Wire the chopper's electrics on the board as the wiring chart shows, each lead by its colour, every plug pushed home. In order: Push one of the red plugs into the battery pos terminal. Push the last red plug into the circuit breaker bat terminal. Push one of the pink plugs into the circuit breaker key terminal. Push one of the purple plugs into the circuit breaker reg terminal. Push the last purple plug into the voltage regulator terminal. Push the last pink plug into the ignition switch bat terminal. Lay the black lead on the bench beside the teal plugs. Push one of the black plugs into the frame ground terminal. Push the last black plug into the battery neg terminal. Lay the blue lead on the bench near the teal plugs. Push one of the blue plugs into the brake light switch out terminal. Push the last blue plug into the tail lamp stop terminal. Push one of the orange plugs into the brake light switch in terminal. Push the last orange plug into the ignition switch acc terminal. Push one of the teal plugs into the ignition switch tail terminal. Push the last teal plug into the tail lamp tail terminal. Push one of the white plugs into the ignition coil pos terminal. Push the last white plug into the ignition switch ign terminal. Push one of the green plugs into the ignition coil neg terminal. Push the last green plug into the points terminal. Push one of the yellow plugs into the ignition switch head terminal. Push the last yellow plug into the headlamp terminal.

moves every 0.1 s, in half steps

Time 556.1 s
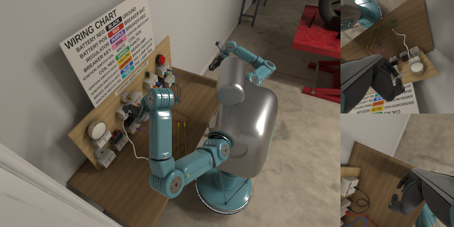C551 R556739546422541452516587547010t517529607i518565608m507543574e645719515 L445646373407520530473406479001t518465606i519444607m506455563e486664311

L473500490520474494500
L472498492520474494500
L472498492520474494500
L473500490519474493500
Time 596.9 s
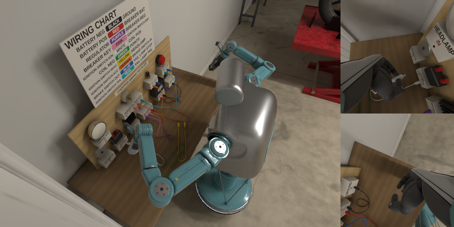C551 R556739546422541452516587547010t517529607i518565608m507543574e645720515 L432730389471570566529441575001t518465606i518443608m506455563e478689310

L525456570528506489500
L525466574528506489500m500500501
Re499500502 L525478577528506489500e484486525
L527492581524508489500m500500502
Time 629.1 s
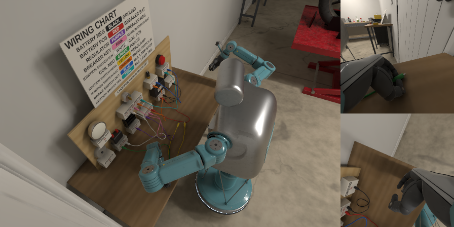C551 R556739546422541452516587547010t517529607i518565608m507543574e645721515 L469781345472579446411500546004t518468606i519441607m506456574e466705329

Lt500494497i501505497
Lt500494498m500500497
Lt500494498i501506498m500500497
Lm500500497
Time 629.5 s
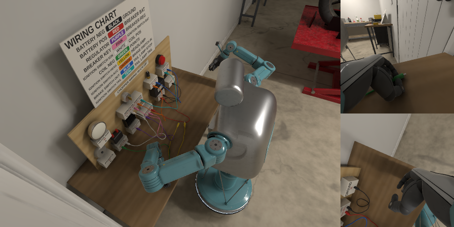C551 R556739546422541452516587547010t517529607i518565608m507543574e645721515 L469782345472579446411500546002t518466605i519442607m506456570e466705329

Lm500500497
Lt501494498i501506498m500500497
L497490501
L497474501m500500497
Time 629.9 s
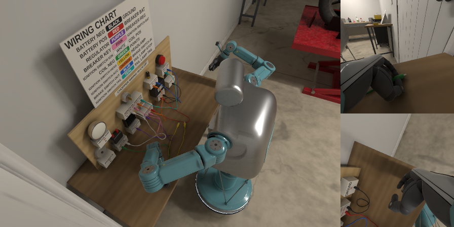C551 R556739546422541452516587547010t517529607i518565608m507543574e645721515 L469781345472579446411500546001t518465605i519442607m506456567e466705329

L494462501503508502500t501496499i501505498m500500497
L489460503506516506500t500498500i500503499
L470460510507522507500m500499499
L448462515511526509500m500499501e501470494
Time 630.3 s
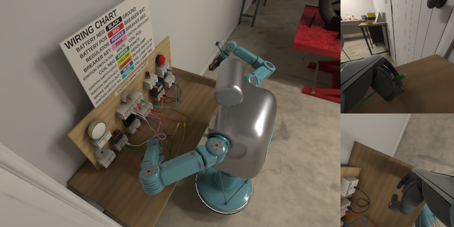C551 R556739546422541452516587547010t517529607i518565608m507543574e645721515 L465773347464580452416495554002t518466606i518442608m506456564e467701326

L429468519511530512500
L424474521510530511500i501503498m500500501
L425478522510530511500
L433482520511530512500t501496498
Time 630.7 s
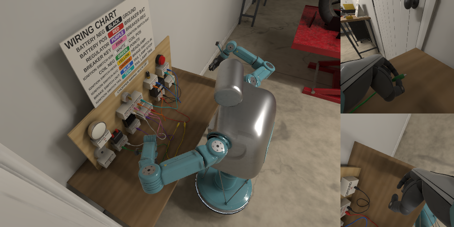C551 R556739546422541452516587547010t517529607i518565608m507543574e644721515 L449767351450580468430484570002t518466606i519442608m506455565e468696325

L446486518515530510500i500504498m500500499
L457490516517528506500t501495498
L465494514518528504500
L471496513520528503500t501497499i501503499
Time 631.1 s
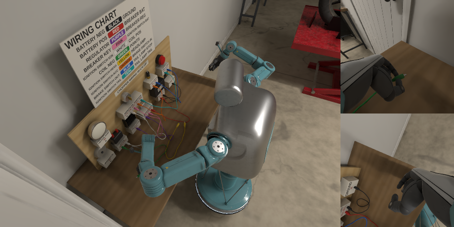C551 R556739546422541452516587547010t517529607i518565608m507543574e644721515 L439765356441580489447472580002t518466606i518442608m506455564e470694321

L474498512520528503500t501498499
L475500510520528503500m500500501e522496464
L476500509520528503500i500503498
L476500509520528503500
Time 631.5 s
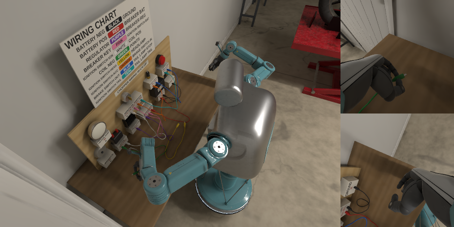C551 R556739546422541452516587547010t517529607i518565608m507543574e644721515 L433764359440579513465460584002t518466606i519442608m506455564e475694313

L476500509520528503500
L478498510520528503500
L476498509520528503500t500497499
L476500509520528503500
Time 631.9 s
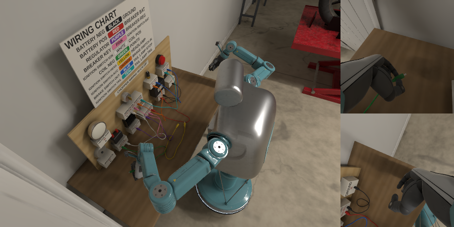C551 R556739546422541452516587547010t517529607i518565608m507543574e644721515 L428764362444575536483447583002t518466606i518442608m506455565e480696306

L474498507520528503500
L474498507520528503500t501496498i501503498
L476498509520528503500t501495498i501504498m500500499
L476500509520528503500t501496498
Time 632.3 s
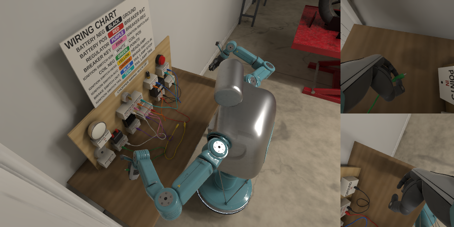C551 R556739546422541452516587547010t517529607i518565608m507543574e644721515 L423764365452567557501436577002t518466606i519443607m506455564e486699301

L475500510521528504500t500497499i500502499
L474502512521528504500i500503499
L471502513518528502500t501496498i501504498
L469504512516528501500t501495498
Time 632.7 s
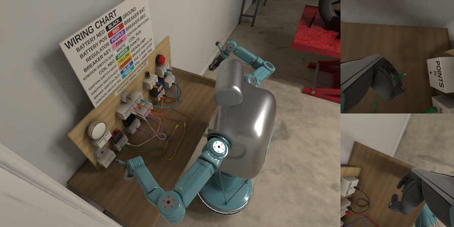C551 R556739546422541452516587547010t517529607i518565608m507543574e644721515 L418764368465557574517426565002t518466606i519443607m507455564e488700299

L468514510514530500500i501505497m500500499
L464526508513530498500t501494497i501506497e472492525
L456522515511526497500
L450512520506518499500t501493497i501506497
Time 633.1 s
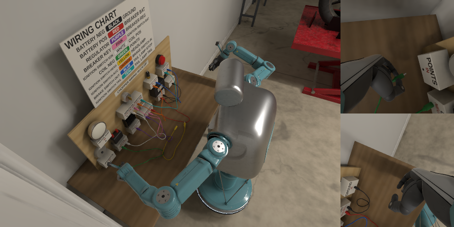C551 R556739546423541452516587547010t517529607i518565608m507543574e645721515 L410767371482549585528419552001t518465606i519443607m507455563e482699304

L456506525503510499500
L465500523
L477498514t501494498
Lt501496499i500504499
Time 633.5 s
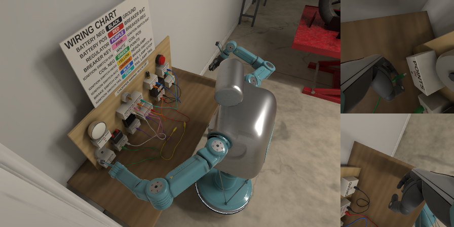C551 R556739546423541452517587547010t517529607i518565608m507543574e645721515 L403767375486548587530419550001t518465606i519443607m507455563e476699311

Lt501497499i500503499
Lm500500501
Lm500500502
hold
hold
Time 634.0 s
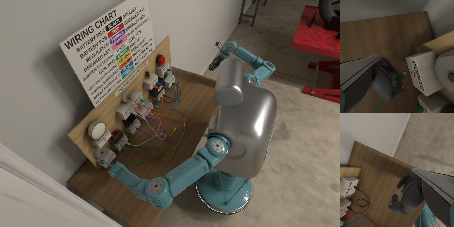C551 R556739546423541452516587547010t517529607i518565608m507543574e645721515 L403768375486548586530419550001t519465606i518443608m507455564e476699311

L498500499499506497500t500496498i501504498
L497498498501518491500m500500499
L494498499501524487500t500495498i501505498
L494500499500526486500
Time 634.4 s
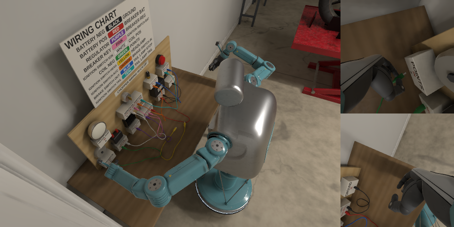C551 R556739546422541452516587547010t517529607i518565608m507543574e645721515 L402767375497548588530417547001t519465606i519443608m507455564e474700314

L496500500500526488500
L496498500500526488500
L494498499501526487500
L493500500500526486500
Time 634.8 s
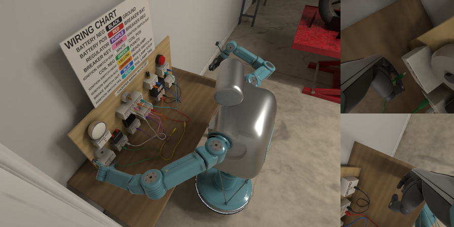C551 R556739546422541452516587547010t517529607i518565608m507543574e645721515 L402767375519547586531414541001t519465606i519443608m507455564e469702323

L496500502499520490500
L499498502500510496500
hold
hold
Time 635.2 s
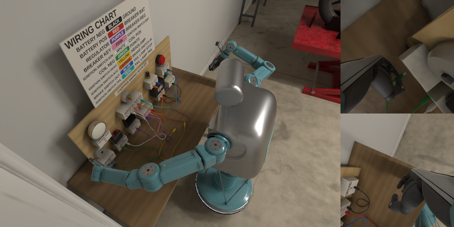C551 R556739546423541452516587547010t517529607i518565608m507543574e645721515 L402767375529546584530412538001t519465606i519443608m507455564e466704330

hold
L499500502497498501500
L496500502494496499500
L496500502494496499500
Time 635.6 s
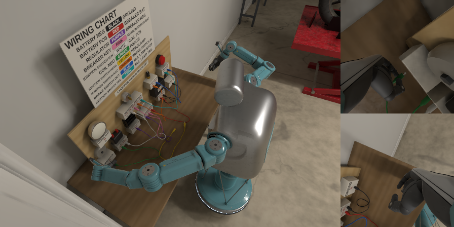C551 R556739546422541452516587547010t517529607i518565608m507543574e645721515 L402767375528548584529413540001t519465606i519443608m507455564e466704330

L495500504494496499500
L495500504492496497500
L495498504
L492498505497498498500
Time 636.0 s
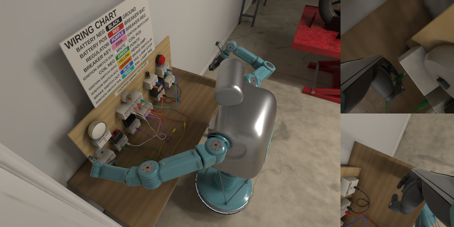C551 R556739546422541452516587547010t517529607i518565608m507543574e645721515 L401767376526551582527415544001t519465606i519443608m507455564e465703332

L491500504
L492500505
L492500505
Li501505497m500499499
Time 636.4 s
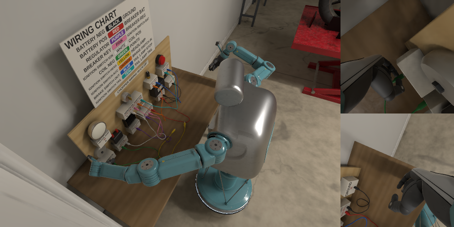C551 R556739546422541452516587547010t517529607i518565608m507543574e645721515 L399767376526551582526415545001t518465606i519443608m507455564e464704336

Lt501494497i501506496
Lt502493497i501507496m500500499
Lt502492496i501508495
Lt502489494i502511493
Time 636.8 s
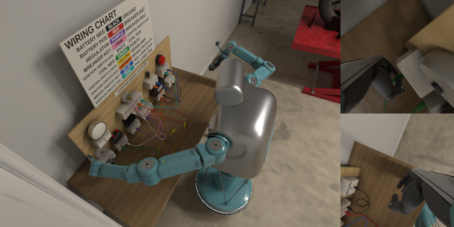C551 R556739546422541452516587547010t517529607i518565608m507543574e645721515 L399767377526551582526415545001t518465606i518443608m507455563e464704336

L495500504t503482490i504516489m500500501
L492500505t504479487i505519486
L490500505
L490500505
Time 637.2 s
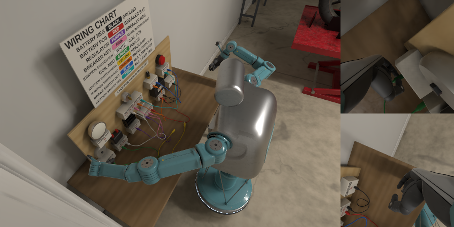C551 R556739546422541452516587547010t517529607i518565608m507543574e645721515 L399767377526551582526415545001t517465606i518443608m507455563e463705338

L487500506m500500499
L486500508
L486500508
L485500505
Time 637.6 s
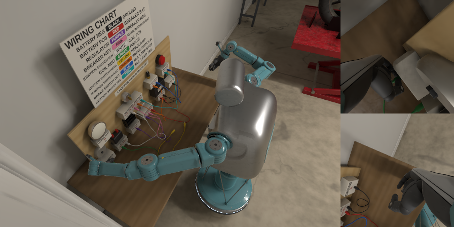C551 R556739546422541452516587547010t517529607i518565608m507543574e645721515 L397767378527551582526415545001t516465606i518443608m507455562e463706342

Lt504479486
hold
L491500504
hold
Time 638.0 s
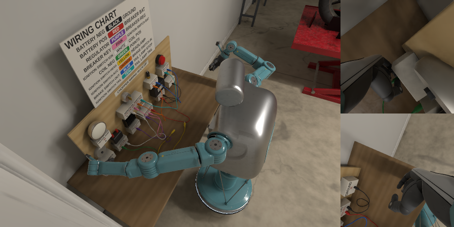C551 R556739546422541452516587547010t517529607i518565608m507543574e645721515 L397767378527551582526415545000t513465606i518443609m507455562e462707345

Lt506481488i504518487
L496500500t506483490i504516489
L501500498t506485491i503515490
L507500497t506486492i503514491
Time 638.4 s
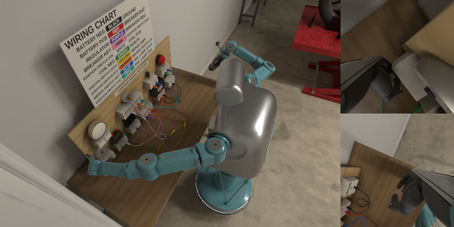C551 R556739546422541452516587547010t517529607i518565608m507543574e645721515 L397767378526551582526415545000t514465606i519443609m507455562e463706342

L509500496t505487493i502513492
Lt504488493i502512492
L506500499t502490495i500510493
Lt502489494i499511492
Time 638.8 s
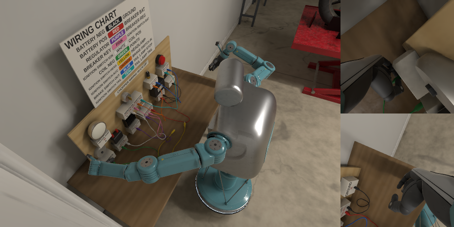C551 R556739546422541452516587547010t517529607i518565608m507543574e645721515 L398767378526551582526415545000t517465606i518443609m507455562e463705339

Li502511493
Lt501489494
L500500500
hold
